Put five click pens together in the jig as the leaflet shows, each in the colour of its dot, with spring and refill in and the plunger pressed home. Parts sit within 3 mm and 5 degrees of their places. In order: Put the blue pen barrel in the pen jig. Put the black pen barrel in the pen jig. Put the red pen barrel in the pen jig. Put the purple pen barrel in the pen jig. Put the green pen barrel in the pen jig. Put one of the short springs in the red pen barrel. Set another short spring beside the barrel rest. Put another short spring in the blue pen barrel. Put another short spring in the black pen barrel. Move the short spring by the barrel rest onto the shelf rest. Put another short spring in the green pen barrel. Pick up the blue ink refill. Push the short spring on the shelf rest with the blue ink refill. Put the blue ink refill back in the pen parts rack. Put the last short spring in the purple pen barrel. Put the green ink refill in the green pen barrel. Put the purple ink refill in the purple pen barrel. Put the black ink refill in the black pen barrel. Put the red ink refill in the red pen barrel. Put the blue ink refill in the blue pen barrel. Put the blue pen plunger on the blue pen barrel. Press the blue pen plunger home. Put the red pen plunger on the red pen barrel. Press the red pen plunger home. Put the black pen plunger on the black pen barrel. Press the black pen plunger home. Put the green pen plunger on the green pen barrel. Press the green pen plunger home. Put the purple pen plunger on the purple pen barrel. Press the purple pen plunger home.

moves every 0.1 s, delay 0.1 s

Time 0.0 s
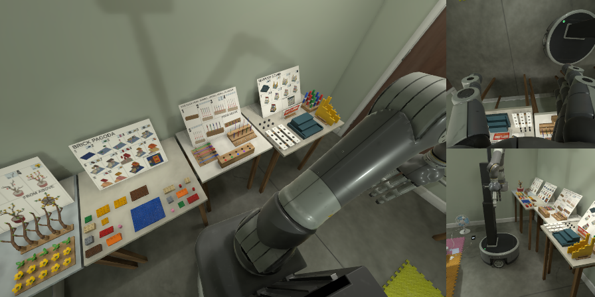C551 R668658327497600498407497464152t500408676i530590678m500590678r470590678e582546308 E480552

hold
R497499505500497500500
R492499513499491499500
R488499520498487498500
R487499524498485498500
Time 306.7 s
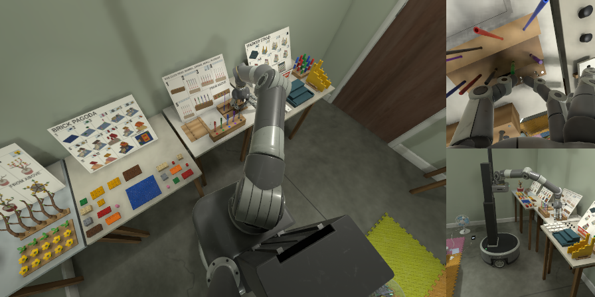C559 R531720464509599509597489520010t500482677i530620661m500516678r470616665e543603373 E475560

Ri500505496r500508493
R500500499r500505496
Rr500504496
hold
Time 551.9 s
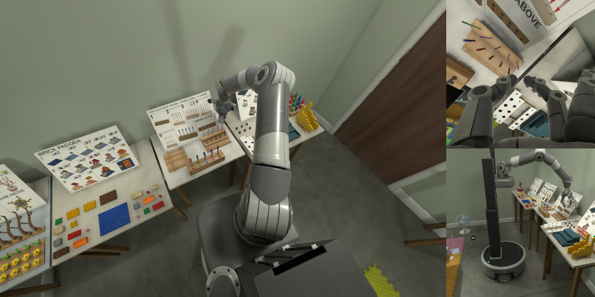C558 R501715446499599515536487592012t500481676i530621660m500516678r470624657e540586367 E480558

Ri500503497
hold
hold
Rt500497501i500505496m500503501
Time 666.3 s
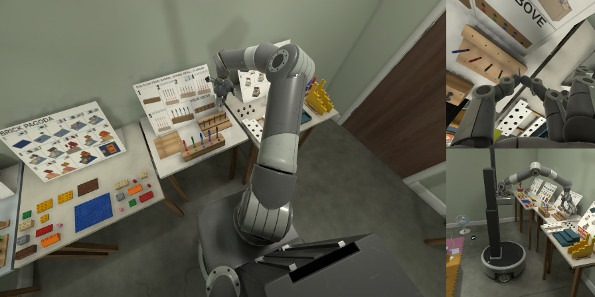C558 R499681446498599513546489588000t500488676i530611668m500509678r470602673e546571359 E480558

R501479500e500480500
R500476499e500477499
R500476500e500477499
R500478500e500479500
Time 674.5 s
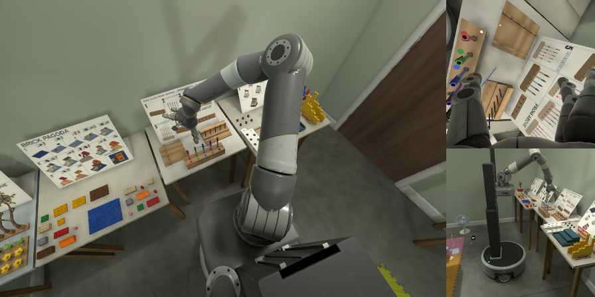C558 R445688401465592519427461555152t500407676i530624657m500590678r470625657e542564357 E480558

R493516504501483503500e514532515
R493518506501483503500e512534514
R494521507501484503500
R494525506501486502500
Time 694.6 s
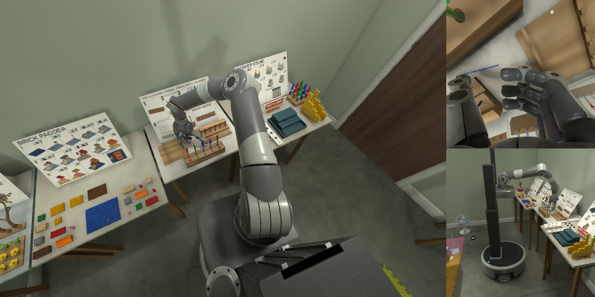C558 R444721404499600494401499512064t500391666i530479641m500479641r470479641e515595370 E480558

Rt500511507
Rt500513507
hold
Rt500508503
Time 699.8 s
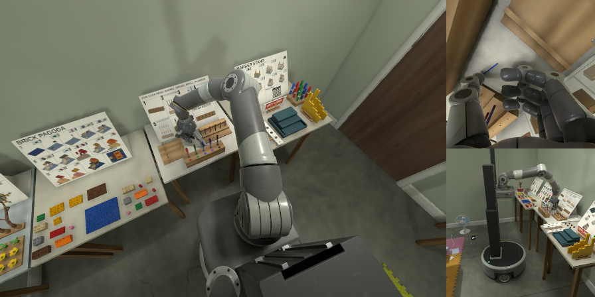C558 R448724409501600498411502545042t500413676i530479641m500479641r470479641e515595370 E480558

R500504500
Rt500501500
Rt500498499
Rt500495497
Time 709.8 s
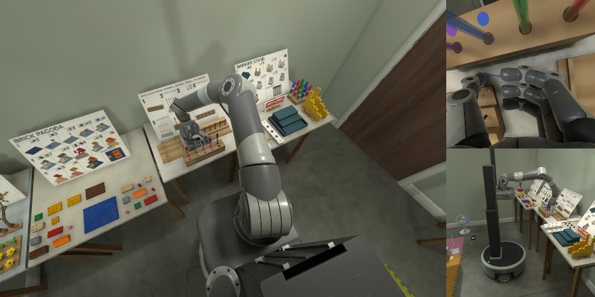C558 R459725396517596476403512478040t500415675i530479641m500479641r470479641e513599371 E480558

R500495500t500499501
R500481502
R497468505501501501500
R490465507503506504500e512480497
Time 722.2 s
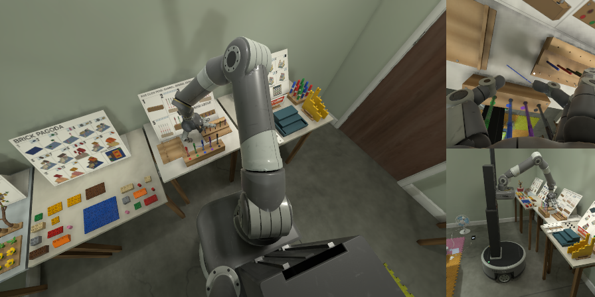C558 R462703402509599510570487570050t500459666i530621660m500533660r470619662e516565357 E480558

Rt500502495
Rt500502498
Rt500501502i500503497m500497499
Rt500503502i500500499m500491497r500502498
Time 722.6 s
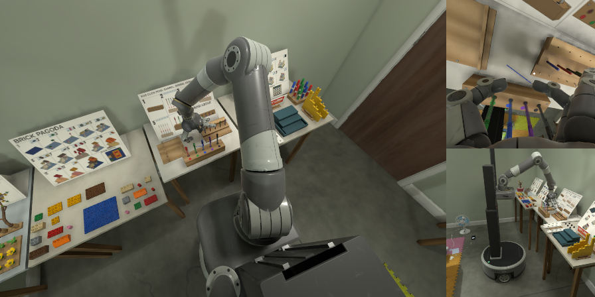C558 R462703402509599510570487570046t500463657i530621660m500533660r470619662e516565357 E480558

Rt500500501i500503497m500499500r500505495
R504504498500504500500t500501498i500505496m500503501r500503497
R509508496500508500500t500500499i500505496r500503497e504503502
R511513495500511500500i500505496
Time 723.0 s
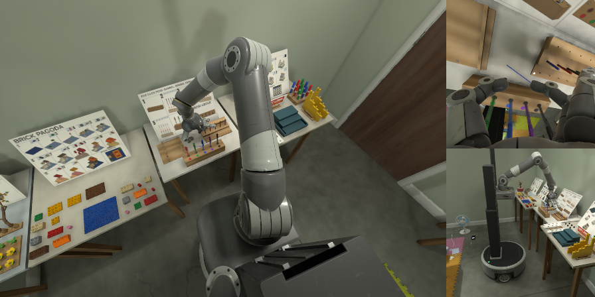C558 R462704402509599510572487569041t500465659i530620661m500530659r470618662e516565357 E480558

R510517495500512500500r500503497
R506521494500510500500
R504522495500506500500r500505496
R502521497500503500500r500506495
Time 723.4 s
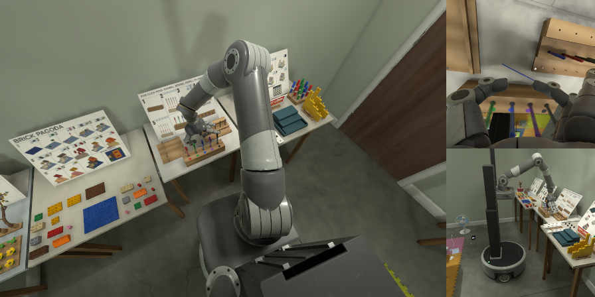C558 R466711399510599508582487556044t500465658i530624657m500532660r470616665e515567359 E480558

R501518498
R500515499r500505496
R501512500500501500500r500505496
R500506500r500505496
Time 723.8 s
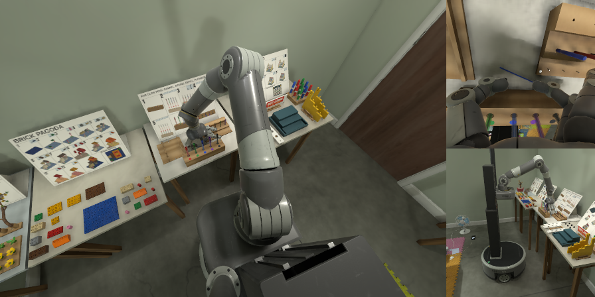C558 R467719398511599507583487554044t500465658i530625657m500532660r470619662e513572361 E480558

R500502500r500503497
hold
hold
hold
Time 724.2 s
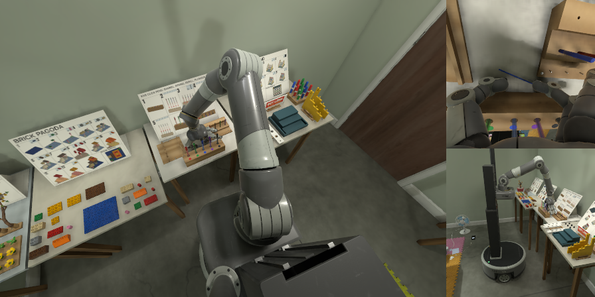C558 R467721398511599507584487553044t500465658i530625657m500532660r470624658e512574362 E480558

hold
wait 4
R500504500e503505501
R500509500e503510501
R500512500e501511500
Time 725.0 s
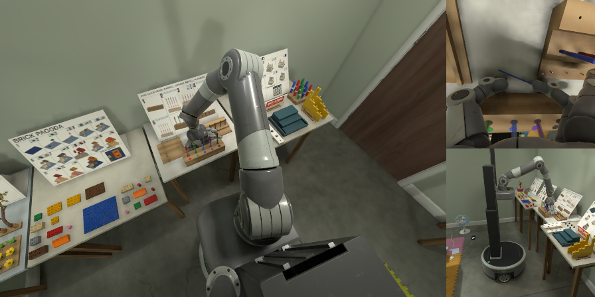C557 R467721398511599507584487553044t500465658i530625657m500532660r470624657e513573362 E480558

R500507500e500507500
hold
hold
R500501500
hold
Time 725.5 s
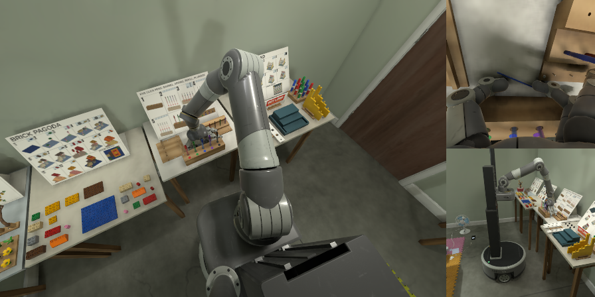C558 R467721398510599507584487553044t500465658i530625657m500532660r470624657e513574362 E480558

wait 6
Rt500506500m500492500
R500501500m500490500
Rt500506500m500495500
Rt500504500m500496500
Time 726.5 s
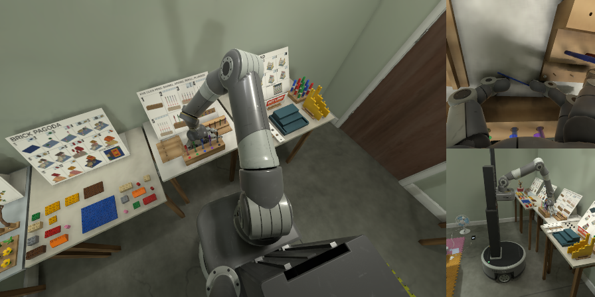C558 R467721398510599507584487553033t500469658i530625657m500525660r470624657e513574362 E480558

R500501501500501500500t500503500m500498500
R499501502500502500500t500503500
R498501503500504500500t500503500
R497501504500505500500t500499500i500499501m500498500
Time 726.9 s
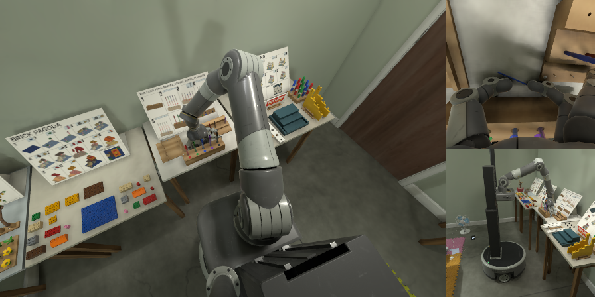C558 R467721399510599507585488551027t500473658i530625657m500523660r470624657e513574362 E480558

R497501505500506500500t500501499i500496503m500495498r500496504
R497501505500506500500t500503499i500493506m500492497r500493506
R496500505501506500500i500493506r500493506
R496500505501506500500t500501501i500504497m500504502r500503497
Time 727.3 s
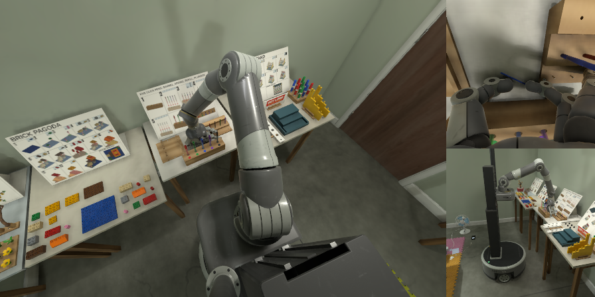C558 R466722401511599506589488544021t500474657i530621660m500519658r470622660e512576363 E480558

R496500504500506500500
R497500504500506500500
R497499504500505500500
R498499503500504500500t500499501
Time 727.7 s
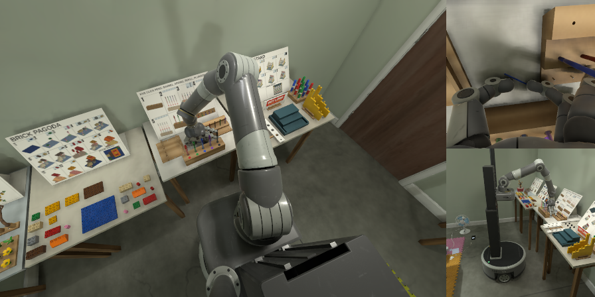C558 R464722402511599505593488536022t500476657i530623658m500522660r470624658e510577363 E480558

hold
hold
hold
hold
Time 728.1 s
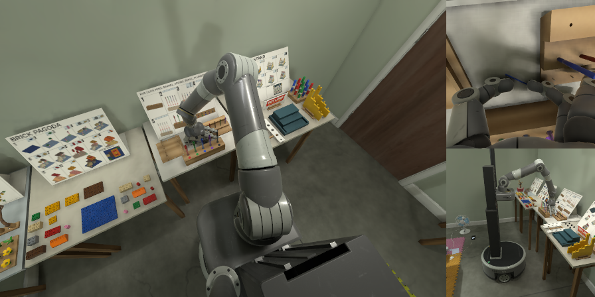C558 R464721403511599505594488532024t500475658i530624658m500522660r470624657e510577363 E480558

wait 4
R500500501500501500500t500501500i500501499m500499500
R500501502500502500500t500503499i500499500m500496499r500498502
R500501503500503500500t500505498i500496503m500493497r500493506
R500500504500503500500t500506497i500493506m500492496r500493506
R500500505500503500500t500505498i500493505m500493497r500492506
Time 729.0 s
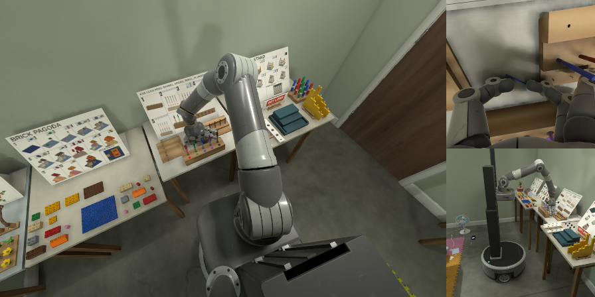C558 R464722404511599505594488530020t500476658i530621660m500521660r470624658e510578363 E480558

R500500505500504500500t500504499i500494504r500492506
R500500505500504500500t500503500i500494504m500497500r500492506
R500501504500503500500t500498502i500510492m500505504r500510492
R501501503500503500500i500513490
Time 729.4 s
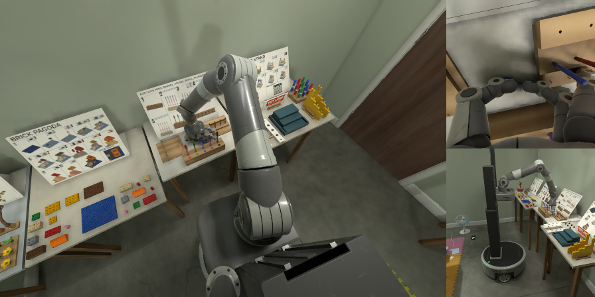C558 R464721406512599504596487524007t500482656i530613666m500513656r470613666e509578364 E480558

R501501503i500512489r500511491
R501501503500502500500t500497502i500505495
R500502502t500497502
R500502501500501500500t500496503i500504496m500501500
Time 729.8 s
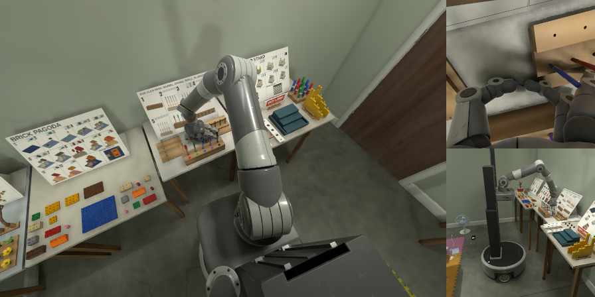C557 R464721407512599504597487521013t500481656i530622659m500518660r470624657e509579364 E480558

hold
hold
Rt500496503
hold
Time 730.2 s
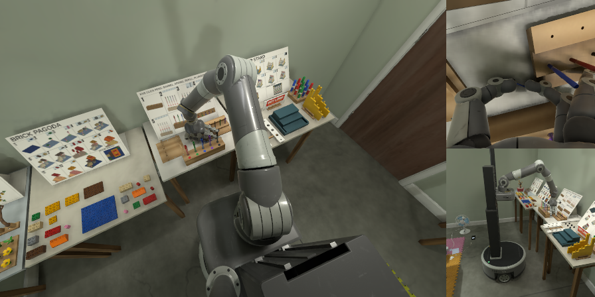C557 R464721408512599504597488520014t500480657i530622659m500518660r470625657e509579364 E480558

Rt500496503
Rt500496503
Rt500496503
hold
Rt500496503
hold
Rt500496503
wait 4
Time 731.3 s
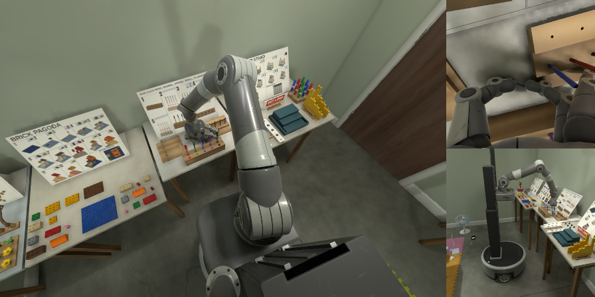C557 R464721408512599504597488520016t500479658i530622659m500519660r470625657e510579364 E480558

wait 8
Rt500497502
hold
hold
Rt500498502
hold
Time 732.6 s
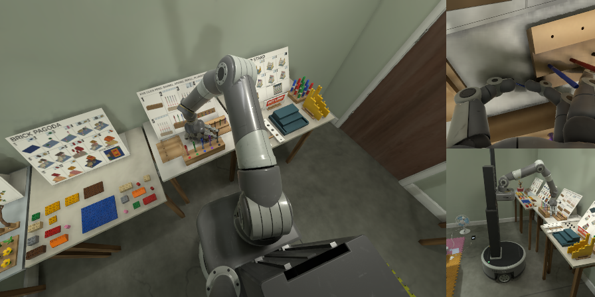C557 R464721408512599504597488520017t500479658i530622659m500519660r470625657e510579364 E480558

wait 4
Rt500499502
hold
hold
Rt500499501
hold
hold
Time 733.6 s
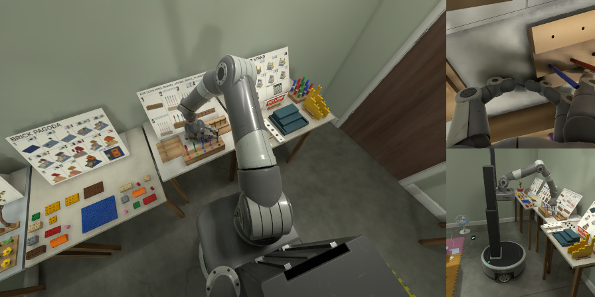C557 R464721408512599504597488520016t500479658i530622659m500519660r470625657e509579364 E480558

hold
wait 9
Rt500498500
hold
hold
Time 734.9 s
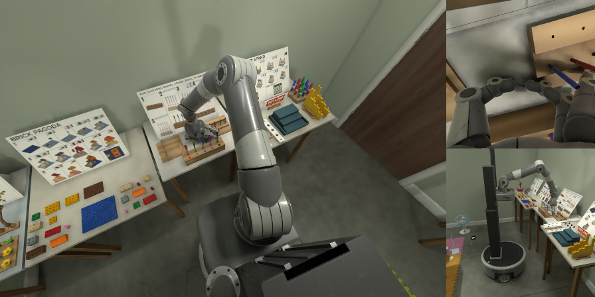C558 R464721408512599504597488520016t500479658i530622659m500519660r470625657e509579364 E480558

Rt500499501
R500500500t500496501m500503500
R499497500t500495501
R499493499e505498499
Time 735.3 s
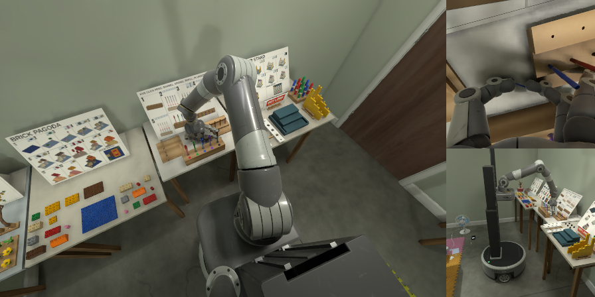C558 R464721408512599504597487520019t500477658i530622659m500520660r470625657e509579364 E480558

R501491499500499500500t500499500e506496499
R505492498500497500500t500501500
R510494496500493500500
R514498494499490500500t500501500
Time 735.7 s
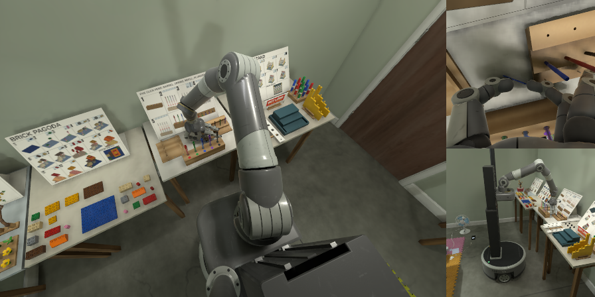C558 R465718407512599504596487523023t500475658i530622659m500521660r470625657e511577363 E480558

R516499495499489500500
R515500495500488500500
R514501495500489500500
R512502496500490500500
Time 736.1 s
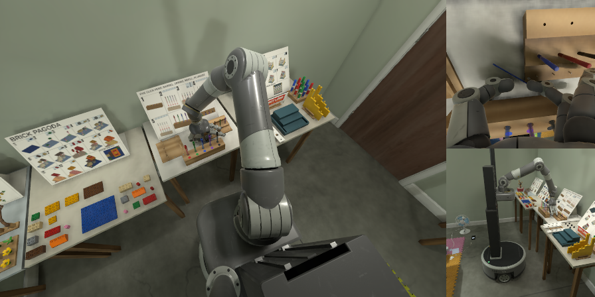C558 R471717405511599505592488538022t500476658i530622659m500521660r470625657e516573362 E480558

R511502497500491500500
R510503497500492500500
R508503497500494500500
R506503499500496501500
